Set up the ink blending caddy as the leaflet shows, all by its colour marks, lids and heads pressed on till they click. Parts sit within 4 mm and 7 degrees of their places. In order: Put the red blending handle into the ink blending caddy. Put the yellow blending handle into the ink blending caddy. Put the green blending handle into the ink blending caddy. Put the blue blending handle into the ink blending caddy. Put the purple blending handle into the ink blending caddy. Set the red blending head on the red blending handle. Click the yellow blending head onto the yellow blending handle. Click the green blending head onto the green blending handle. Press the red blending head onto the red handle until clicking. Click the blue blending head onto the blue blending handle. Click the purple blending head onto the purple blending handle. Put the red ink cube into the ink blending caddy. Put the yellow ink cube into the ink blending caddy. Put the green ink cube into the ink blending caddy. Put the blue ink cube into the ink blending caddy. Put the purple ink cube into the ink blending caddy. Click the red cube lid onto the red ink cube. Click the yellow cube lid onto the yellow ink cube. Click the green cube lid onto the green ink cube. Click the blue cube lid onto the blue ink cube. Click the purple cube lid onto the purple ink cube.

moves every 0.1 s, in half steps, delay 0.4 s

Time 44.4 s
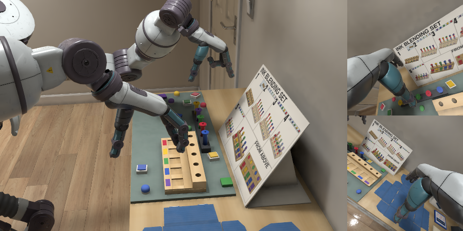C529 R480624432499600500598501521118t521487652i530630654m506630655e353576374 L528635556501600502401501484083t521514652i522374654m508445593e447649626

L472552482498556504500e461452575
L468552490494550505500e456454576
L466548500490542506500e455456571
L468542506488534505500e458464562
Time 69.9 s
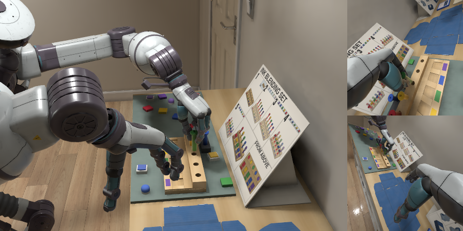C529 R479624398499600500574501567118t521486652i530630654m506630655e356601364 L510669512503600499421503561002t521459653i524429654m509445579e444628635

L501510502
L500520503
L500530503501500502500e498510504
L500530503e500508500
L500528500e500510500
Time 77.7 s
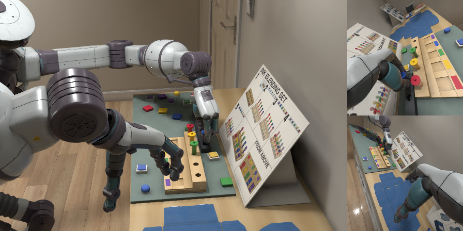C529 R479624397499600500574501567118t521486652i530630654m506630655e356601364 L520681535501600499462501592001t521459653i525428655m508446587e439643644

L480416426500472500500e516428469
L477442413502462499500m500499498e516432463
L474470407499458498500e520448455
L476500406499458498500e520460449
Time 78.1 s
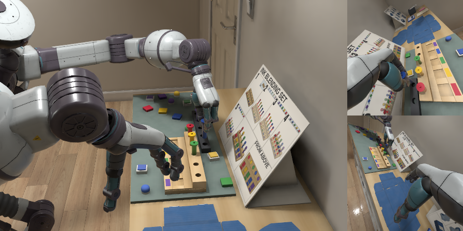C529 R479624397499600500574501567118t521486652i530630654m506630655e356601364 L520667532501600499459502591001t521459653i525428655m508446582e440636642

L474526407499460498500
L479546419500466497500
L484560440500476497500
L492558465500488500500
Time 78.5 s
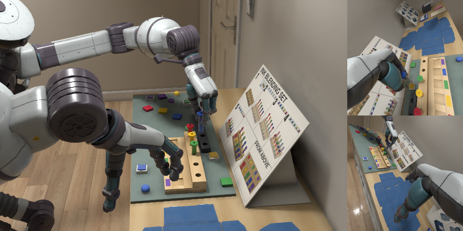C529 R478624397499600500574501567118t521486652i530630654m506630655e356601364 L516655516501600499439501579002t521459653i525428655m508445579e444622635

L496546485500494500500
L499530496e502510499
L499520498
L499510498
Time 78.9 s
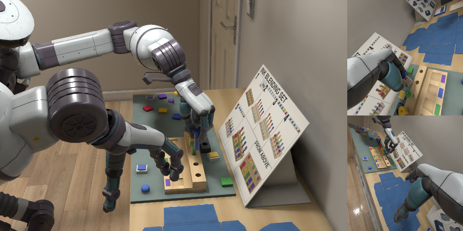C529 R479624397499600500574501567118t521486652i530630654m506630655e356601364 L511662500502600500422502563002t521459653i525428655m508445579e448620624

hold
L500502500
hold
hold
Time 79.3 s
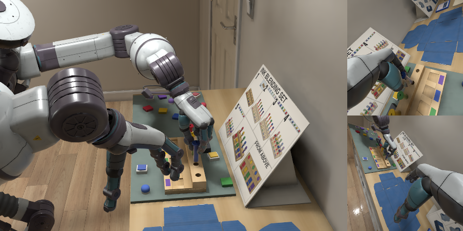C529 R479624398499600500574501567118t521486652i530630654m506630655e356601364 L511669498502600500420502561002t521459653i525428655m508445579e449623623

L498510501497502497500
L497520503498502494500
L498530504
L500528503
L501528502t502489497m500499500
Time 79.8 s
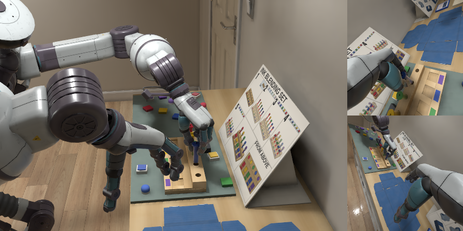C529 R479624397499600500574501567118t521486652i530630654m506630655e356601364 L511670498502600500421502561002t521459653i525428655m508445579e449624623

L500524500
L500518500e500504500
L500512500
hold
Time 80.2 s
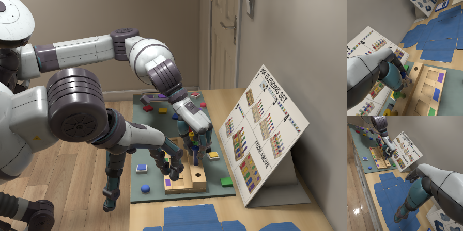C529 R479624397499600500574501567118t521486652i530630654m506630655e356601364 L511675499505600499421505561002t521459653i525428655m508445579e449627624

hold
L500502500
hold
hold
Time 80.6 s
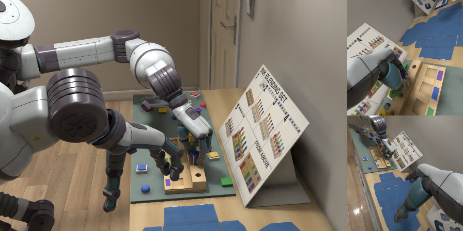C529 R479624397499600500574501567118t521486652i530630654m506630655e356601364 L511679499505600499421505561002t521459653i525428655m508444579e449629624

Lt501495499i500505498
Lt499500500i500501500
Lt500501500i500499500
hold
